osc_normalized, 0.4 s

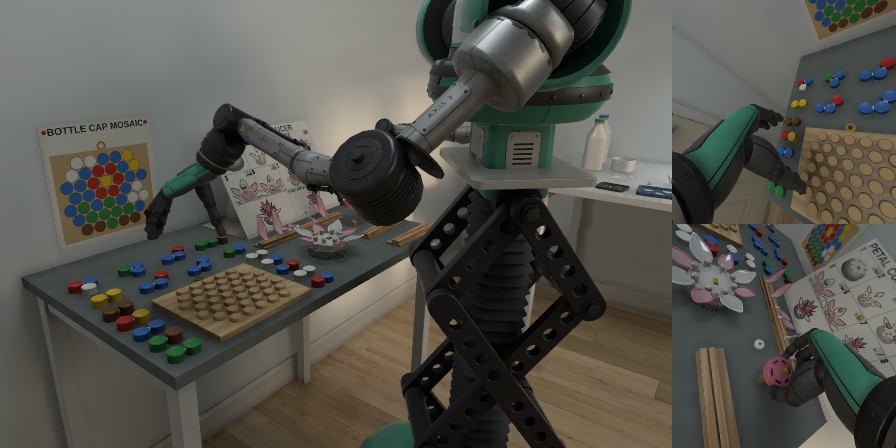R 233 -497 76, 0 -3 -100, 98 21 0, 29, tips 15 16 124, 16 74 125, 6 45 62, -10 42 56, -22 42 51. L 549 14 166, 0 0 -100, -100 0 0, 96, tips 15 12 123, 21 -106 124, 4 -106 125, -13 -107 122, -28 -104 102. Base. Camera 279 882 476, 0 -95 -32, -100 0 1

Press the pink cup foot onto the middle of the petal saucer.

[0.183, 0.552, 0.101, -0.018, -0.009, -0.648, 0.72, 0.000, 0.000, 0.000, 0.000, 0.000, 0.000, 0.000, 0.000, 0.000, 0.000, 0.000, 0.000, 0.000, 0.000, 0.000, 0.000, 0.000, 0.000, 0.000, 0.000, 0.000, -1.00, 0.000, 0.000, 0.000, 0.000, 0.000, 0.000, 0.000, 0.000, 0.000, 0.000, 0.000, 0.000, 0.000, 0.000, 0.000, 0.000, 0.000, 0.000]
